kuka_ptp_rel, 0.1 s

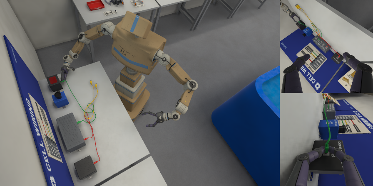R joints 20 51 -52 51 24 47 71, 510 -440 852, 87 49 -7, 9 -3 100, 2, tips 0 -9 145, 0 10 146. L joints 53 78 -56 83 -40 41 14, 466 400 1000, 50 -74 -45, 30 64 -71, 92, tips 0 54 146, 0 -54 147. Torso joints 504. Base. Camera 974 443 2276, -47 -14 -87, -51 85 14

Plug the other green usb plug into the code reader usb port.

R: PTP_REL {A1 0.58, A2 -0.25, A3 0.01, A4 -0.92, A5 -0.44, A6 0.53, A7 0.02}
R: GRIP(0.0)
L: PTP_REL {A1 0.07, A2 -0.08, A3 -0.03, A4 -0.09, A5 -0.08, A6 -0.01, A7 -0.05}
L: GRIP(92.1)
